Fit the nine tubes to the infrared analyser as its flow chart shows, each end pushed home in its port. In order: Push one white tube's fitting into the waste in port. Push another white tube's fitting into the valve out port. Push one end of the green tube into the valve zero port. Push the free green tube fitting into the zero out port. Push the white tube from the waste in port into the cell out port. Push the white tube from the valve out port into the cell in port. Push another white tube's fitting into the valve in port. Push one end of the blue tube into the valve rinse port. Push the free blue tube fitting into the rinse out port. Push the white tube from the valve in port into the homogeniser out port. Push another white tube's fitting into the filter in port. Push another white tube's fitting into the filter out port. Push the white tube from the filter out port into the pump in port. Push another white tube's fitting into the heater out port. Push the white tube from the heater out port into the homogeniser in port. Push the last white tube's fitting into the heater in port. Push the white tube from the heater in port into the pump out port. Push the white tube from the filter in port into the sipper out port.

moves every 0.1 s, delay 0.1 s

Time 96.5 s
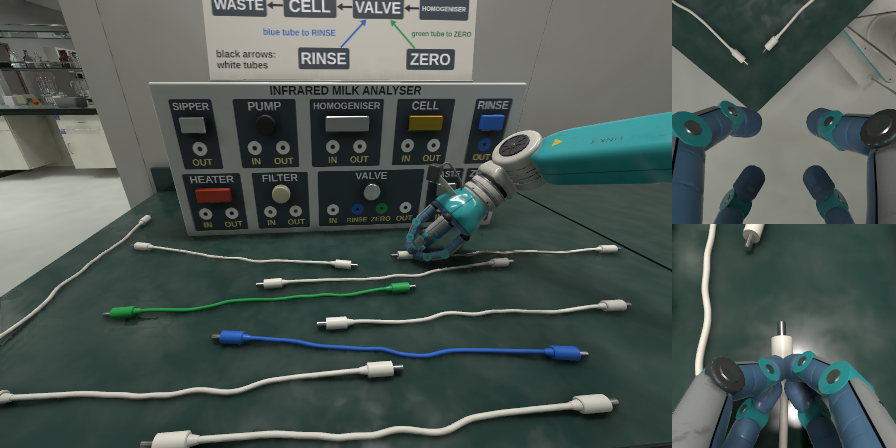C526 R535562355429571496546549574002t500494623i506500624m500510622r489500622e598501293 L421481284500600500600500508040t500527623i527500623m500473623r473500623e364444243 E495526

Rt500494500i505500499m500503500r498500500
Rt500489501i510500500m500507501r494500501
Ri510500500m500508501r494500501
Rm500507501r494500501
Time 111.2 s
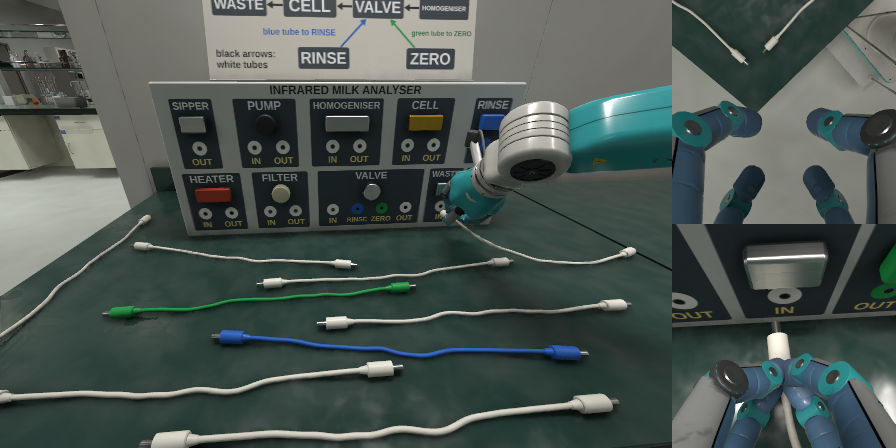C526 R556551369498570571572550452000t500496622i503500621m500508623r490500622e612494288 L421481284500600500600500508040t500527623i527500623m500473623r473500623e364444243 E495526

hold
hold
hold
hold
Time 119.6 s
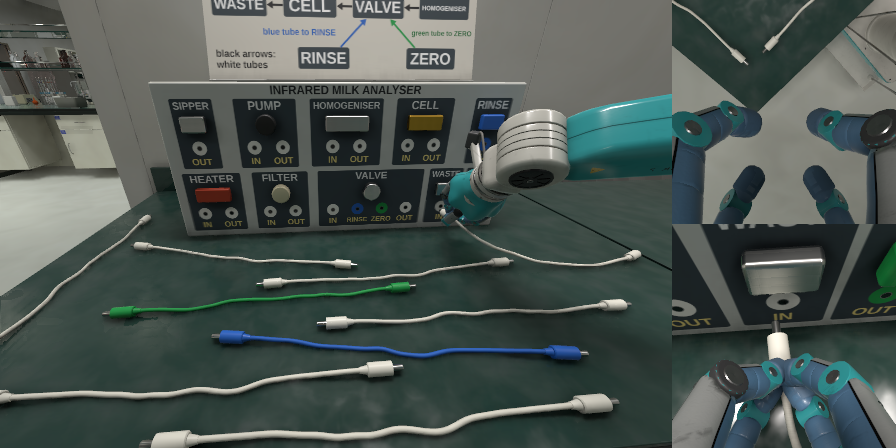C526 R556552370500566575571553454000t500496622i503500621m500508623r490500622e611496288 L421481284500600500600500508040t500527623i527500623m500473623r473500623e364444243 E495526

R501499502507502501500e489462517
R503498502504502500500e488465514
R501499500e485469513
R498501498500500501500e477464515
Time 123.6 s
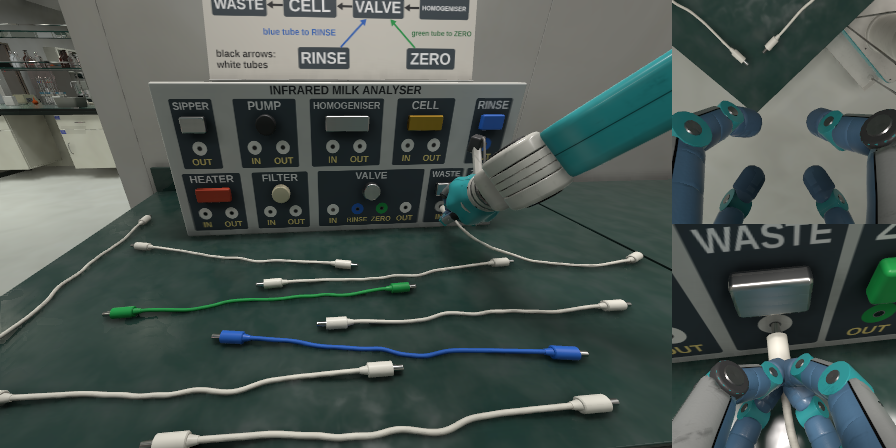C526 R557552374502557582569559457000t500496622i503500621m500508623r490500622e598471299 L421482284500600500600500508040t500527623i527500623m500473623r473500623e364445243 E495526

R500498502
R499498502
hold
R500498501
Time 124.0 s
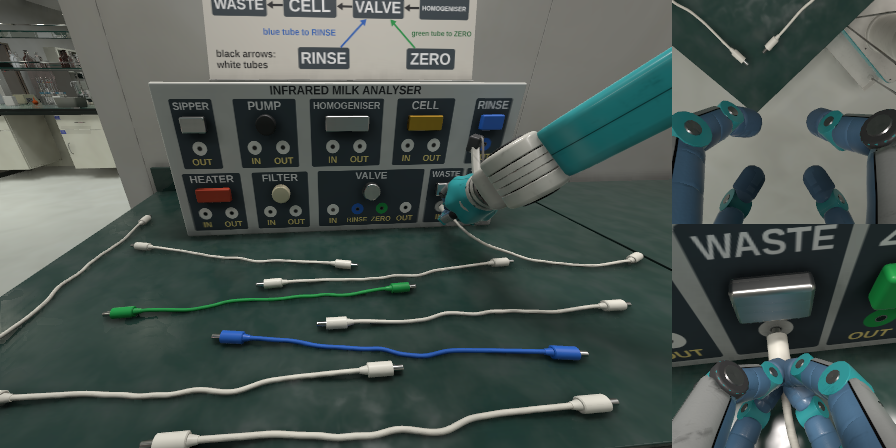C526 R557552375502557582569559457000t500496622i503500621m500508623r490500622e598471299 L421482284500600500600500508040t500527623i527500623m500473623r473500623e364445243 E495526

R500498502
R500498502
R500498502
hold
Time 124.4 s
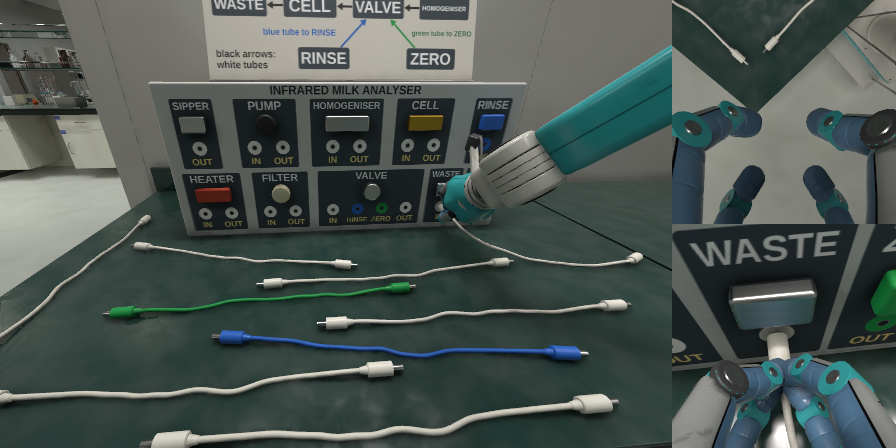C526 R556552376501557582569559458000t500496622i503500621m500508623r490500622e597472299 L421482284500600500600500508040t500527623i527500623m500473623r473500623e364445243 E495526

R500498501
R500498502
R500498503t500523481i470500471m500467471r532500472
Rt500526478i467500467m500465466r535500468
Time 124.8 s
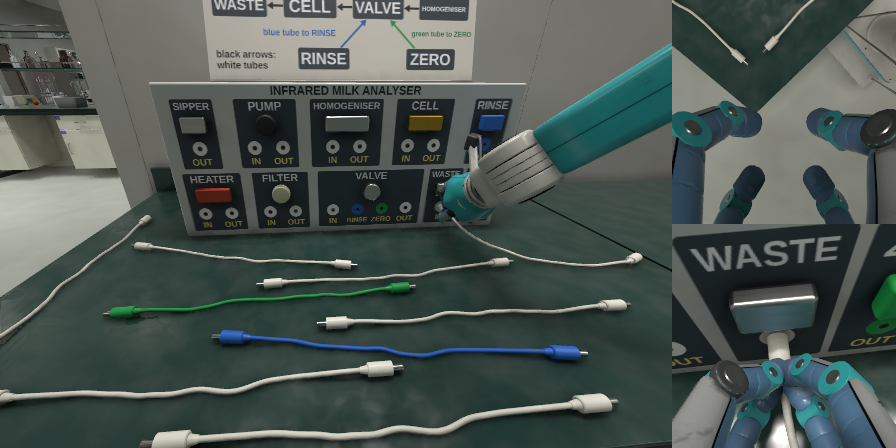C526 R556552376502558582569559457000t500496622i503500621m500508623r490500622e597472299 L421482284500600500600500508040t500527623i527500623m500473623r473500623e364445243 E495526

Rt500528475i465500462m500463461r537500463
hold
hold
R500499500500500500500
hold
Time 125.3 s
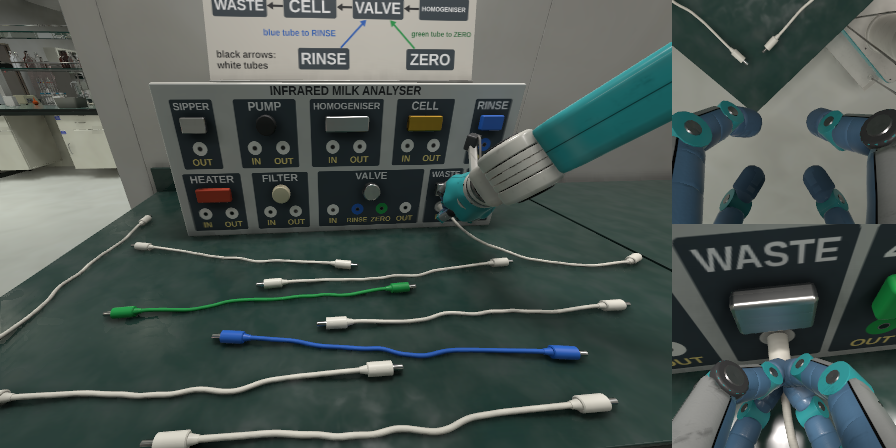C526 R556552376502558582569559457000t500496622i503500621m500508623r490500622e597472299 L421482284500600500600500508040t500527623i527500623m500473623r473500623e364445243 E495526

hold
hold
R500499500
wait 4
Rt500523480i470500470m500467469r533500470
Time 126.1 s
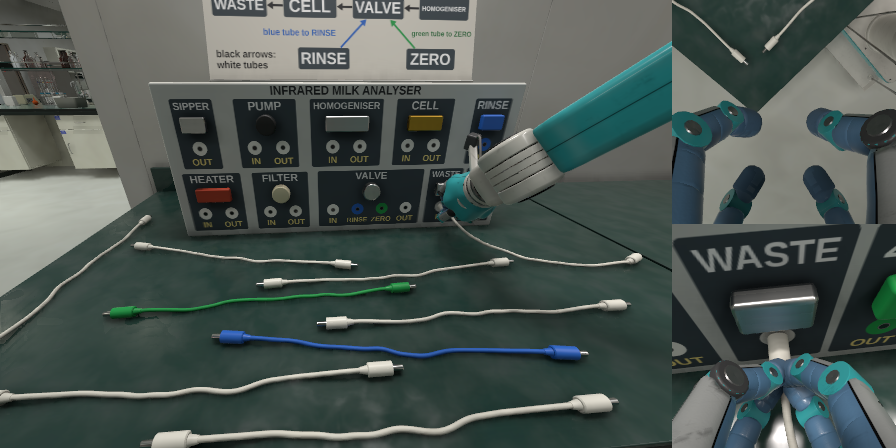C526 R556552376502558582569559457000t500496622i503500621m500508623r490500622e597471299 L421482284500600500600500508040t500527623i527500623m500473623r473500623e364445243 E495526

Rt500507492i488500489m500484487r517500488
Rt500490500i509500500m500504499r497500499
Rt500487502i515500503m500510501r492500501
Rt500489502i513500503m500511501r491500501
Rm500511502r491500502
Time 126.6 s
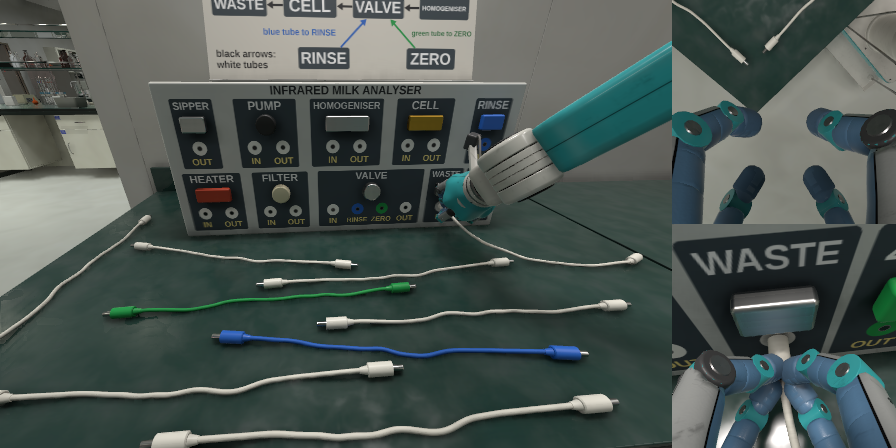C526 R556552377502558582569559457009t500489622i509500621m500511621r488500622e597471299 L421482284500600500600500508040t500527623i527500623m500473623r473500623e364445243 E495526

Rm500504501r496500501
R500497499m500500501r500500501
Rm500498500r501500500
hold
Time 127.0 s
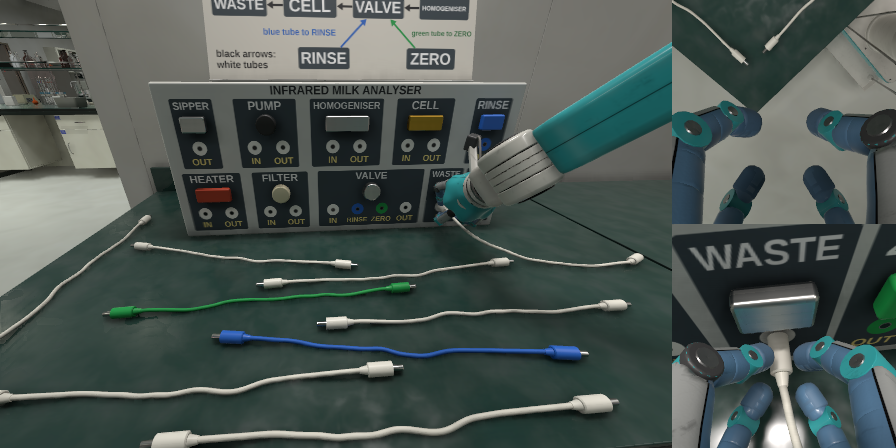C526 R556552376501558581569559457023t500483623i517500623m500519623r481500623e597472299 L421482284500600500600500508040t500527623i527500623m500473623r473500623e364445243 E495526

R501496500
R501494500r501500500
R500491497
R500489493
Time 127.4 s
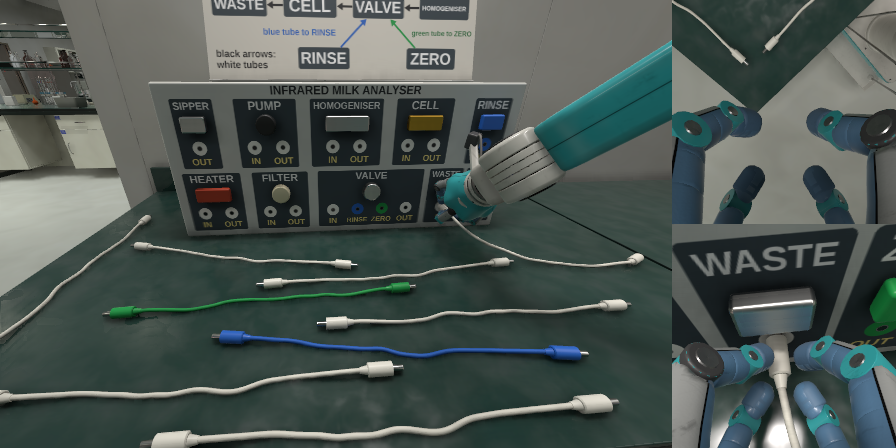C526 R557551376502558582569559457022t500483623i517500623m500518623r482500623e598470299 L421482284500600500600500508040t500527623i527500623m500473623r473500623e364445243 E495526

R500489492
R501489493
R501492495
R500496497
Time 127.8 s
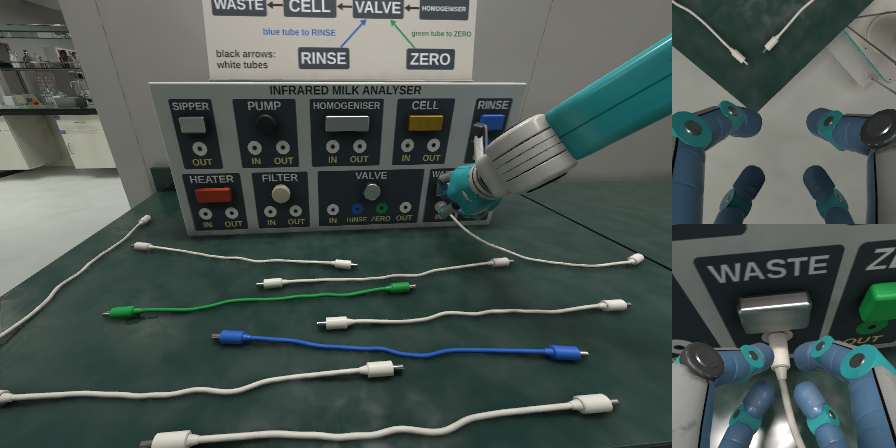C526 R557547373501558582569559457022t500483623i517500623m500518623r482500623e600467298 L421482284500600500600500508040t500527623i527500623m500473623r473500623e364445243 E495526

hold
hold
R497494494500496500500
R494490488500492499500
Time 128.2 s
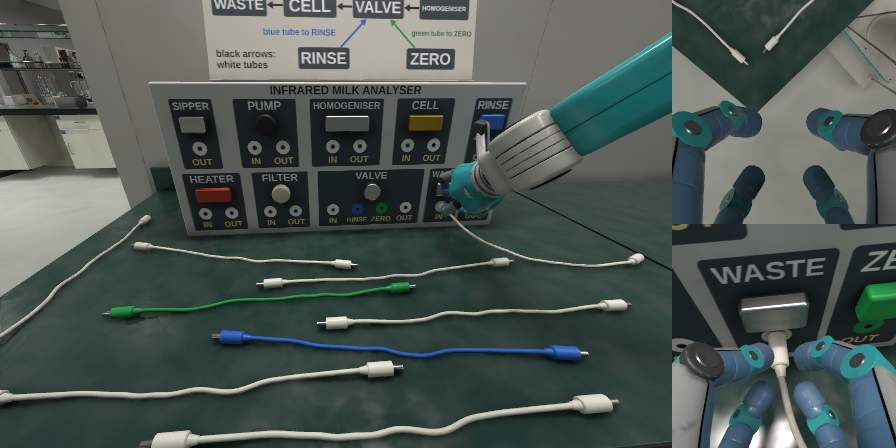C526 R557546373501558582569559458022t500483623i517500623m500518623r482500623e601467297 L421482284500600500600500508040t500527623i527500623m500473623r473500623e364445243 E495526

R490485482499489499500
R486483478498486499500
R485483478498484499500e521494489
R485485479498484500500 Le500500500
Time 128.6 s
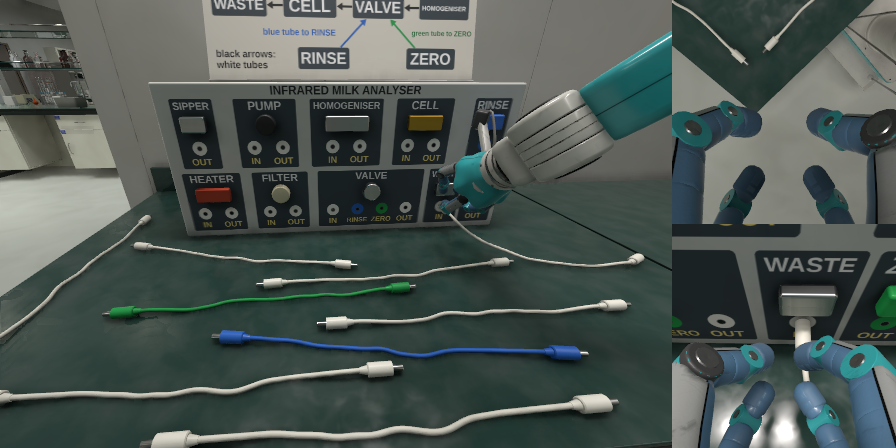C526 R552542366489559580576557468022t500483623i517500623m500518623r482500623e605462295 L421482284500600500600500508040t500527623i527500623m500473623r473500623e364445243 E495526

R484491483499484500500e513500492
R480496486499484499500
R478496489499484498500e501500499
R478499488498484498500 Le500497499
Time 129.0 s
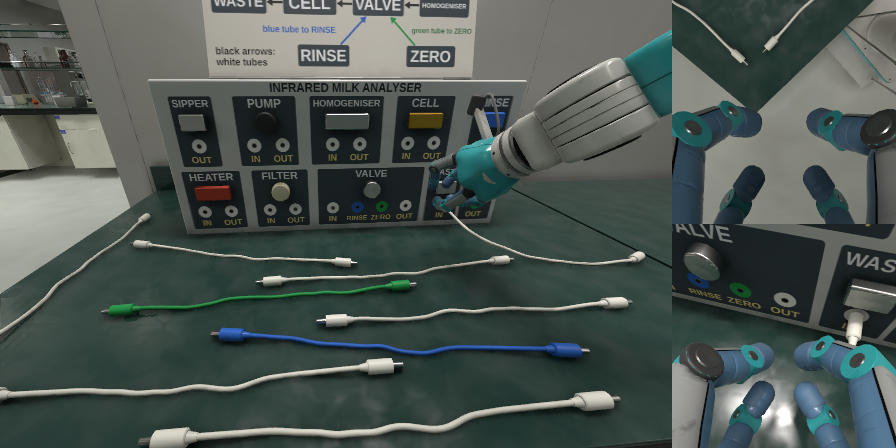C526 R544537359471561574582556486022t500483623i517500623m500518623r482500623e611460292 L421481284500600500600500508040t500527623i527500623m500473623r473500623e364444243 E495526

R478501488498484499500e499504501
R477500490499484499500e499507502 Le499498500
R477502489499484499500
R475498490499484499500e492500505
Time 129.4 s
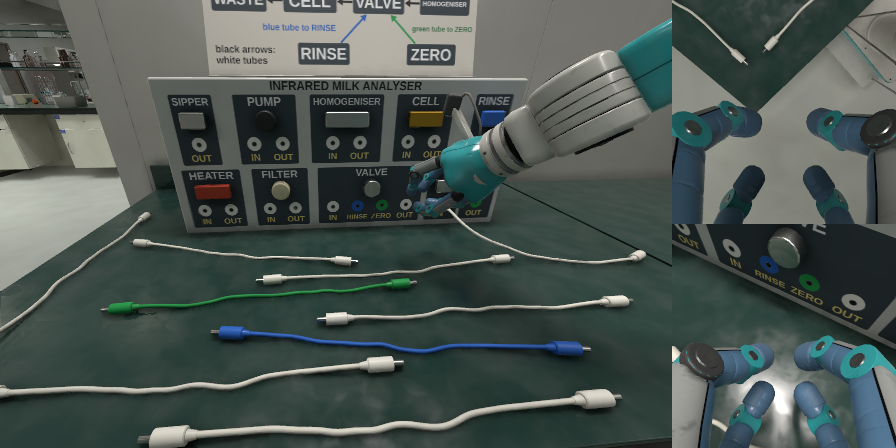C526 R534538353456564563584553505022t500483623i517500623m500518623r482500623e610462292 L421481284500600500600500508040t500527623i527500623m500473623r473500623e364444243 E495526

R476502489498484498500
R476500490499484499500e487497506
R476502490499484499500 Le501503500
R477503490498485498500e480494508
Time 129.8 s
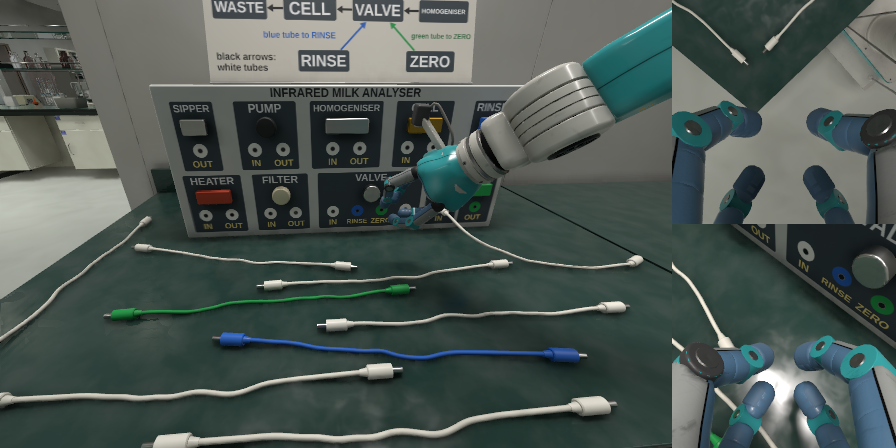C526 R522539349443566550582552525022t500483623i517500623m500518623r482500623e605462295 L421482284500600500600500508040t500527623i527500623m500473623r473500623e364445243 E495526

R475501491499484498500
R475505489499484499500
R475502492499484499500
R476503492498484498500
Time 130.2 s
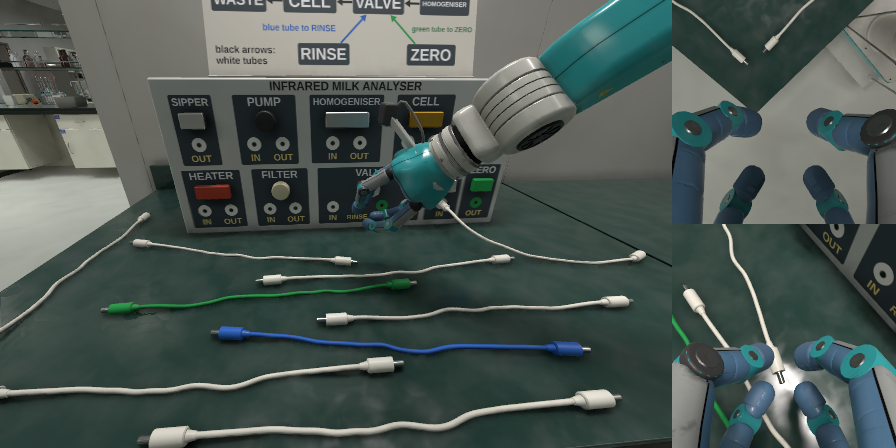C526 R511540345435568533575551543022t500483623i517500623m500518623r482500623e594457299 L421480284500600500600500508040t500527623i527500623m500473623r473500623e364444243 E495526

R476502492499484498500
R476503491499485499500e462493505
R476505491499485499500
R475506492500484499500
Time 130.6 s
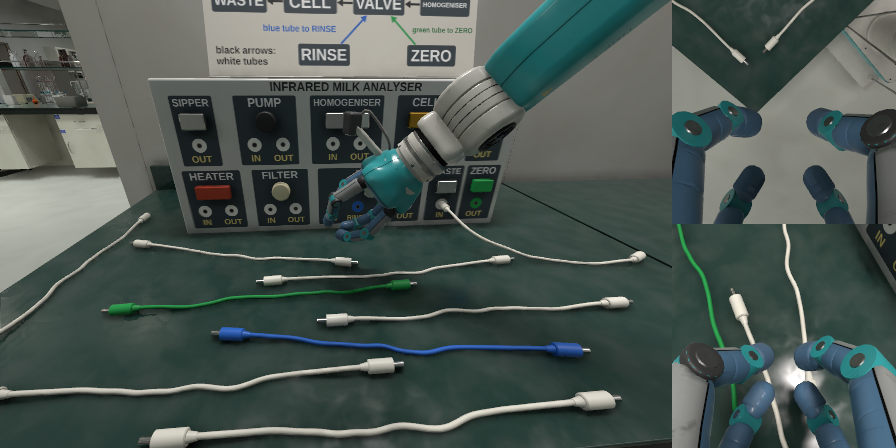C526 R500544341430570515563550559022t500483623i517500623m500518623r482500623e577454301 L421481284500600500600500508040t500527623i527500623m500473623r473500623e364444243 E495526

R475511492500484500500
R474512494500484500500
R477513495500486500500
R480511496500488500500
